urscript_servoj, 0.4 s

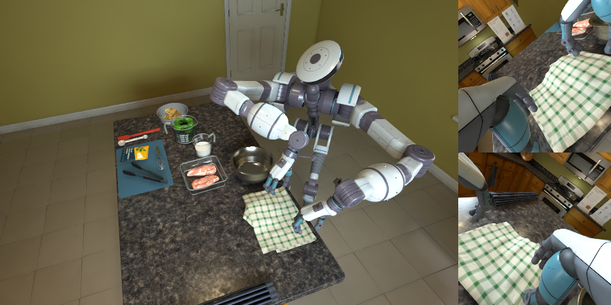R joints 145 23 -108 111 75 -90 115, 703 17 122, -1 0 -100, 87 -49 -1, 55, tips 21 20 153, 30 96 154, 6 96 154. L joints 119 48 -81 85 102 -63 -24, 847 200 103, 1 0 -100, -52 85 0, 56, tips 21 -20 153, 30 -96 155, 6 -97 154. Torso joints 383. Camera 1636 254 1156, -67 -36 -65, -45 89 -3
servoj([2.5349, 0.3997, -1.8833, 1.9357, 1.3051, -1.5771, 2.0146]) # right
rq_move(136) # right
set_thumb([0.021, 0.020, 0.153]) # right
set_index([0.030, 0.096, 0.154]) # right
set_middle([0.006, 0.096, 0.154]) # right
servoj([2.0856, 0.8324, -1.4128, 1.4749, 1.7879, -1.1056, -0.4252]) # left
rq_move(135) # left
set_thumb([0.021, -0.020, 0.153]) # left
set_index([0.030, -0.096, 0.155]) # left
set_middle([0.006, -0.097, 0.154]) # left
set_torso([0.383])

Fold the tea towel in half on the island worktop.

servoj([2.4780, 0.4708, -1.8770, 1.7873, 1.2166, -1.2127, 1.4311]) # right
rq_move(127) # right
set_thumb([0.021, 0.018, 0.153]) # right
set_index([0.030, 0.098, 0.154]) # right
set_middle([0.006, 0.098, 0.154]) # right
servoj([2.0687, 0.7245, -1.3532, 1.2354, 1.9698, -1.3223, -0.8966]) # left
rq_move(127) # left
set_thumb([0.021, -0.018, 0.153]) # left
set_index([0.030, -0.098, 0.154]) # left
set_middle([0.006, -0.099, 0.154]) # left
